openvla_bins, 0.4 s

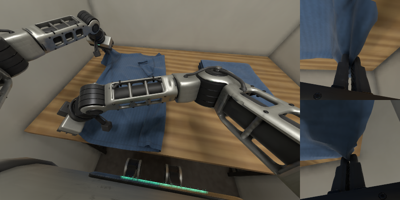R -285 79 358, -74 38 55, -5 79 -61, 3. L -255 -288 607, -7 6 100, -97 -22 -6, 6. Base. Head 8 52. Camera 398, 0 -61 -79

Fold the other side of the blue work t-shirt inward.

148 126 120 128 125 130 0 159 124 114 131 117 137 18 128 128 128 128 128
